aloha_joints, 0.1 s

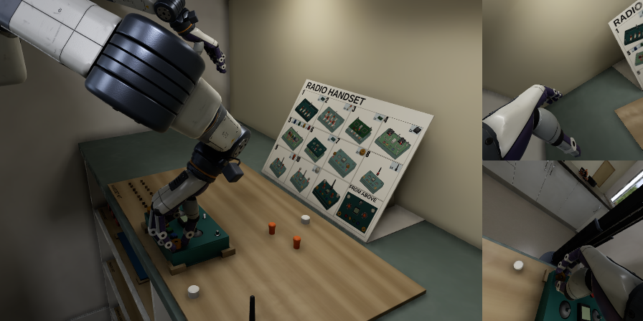R joints 48 67 -86 104 95 -83 -130, 291 -338 66, 0 0 -100, -96 28 0, 11, tips 13 33 124, 24 58 125, 5 61 125, -10 43 56, -22 42 51. L joints 94 37 -107 90 -122 56 -114, 664 167 268, 0 0 -100, -100 1 0, 96, tips 15 12 123, 21 -106 124, 4 -106 125, -13 -106 122, -28 -104 102. Torso joints 887. Base. Camera 21 -934 509, 53 75 -39, 82 -58 0
[1.639, 0.648, -1.860, 1.570, -2.123, 0.977, -1.985, 1.00, 0.015, 0.012, 0.123, 0.021, -0.106, 0.124, 0.004, -0.106, 0.125, -0.013, -0.106, 0.122, -0.028, -0.104, 0.102, 0.836, 1.163, -1.507, 1.814, 1.655, -1.445, -2.274, 0.12, 0.013, 0.033, 0.124, 0.024, 0.058, 0.125, 0.005, 0.061, 0.125, -0.010, 0.043, 0.056, -0.022, 0.042, 0.051, 0.887, 0.000, 0.000, 0.000]

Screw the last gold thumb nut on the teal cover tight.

[1.639, 0.650, -1.860, 1.571, -2.123, 0.976, -1.986, 1.00, 0.015, 0.012, 0.123, 0.021, -0.106, 0.124, 0.004, -0.106, 0.125, -0.013, -0.106, 0.122, -0.028, -0.104, 0.102, 0.840, 1.157, -1.510, 1.820, 1.644, -1.458, -2.282, 0.00, 0.022, 0.053, 0.116, 0.022, 0.048, 0.121, 0.005, 0.050, 0.120, -0.010, 0.043, 0.056, -0.021, 0.041, 0.052, 0.887, 0.000, 0.000, 0.001]
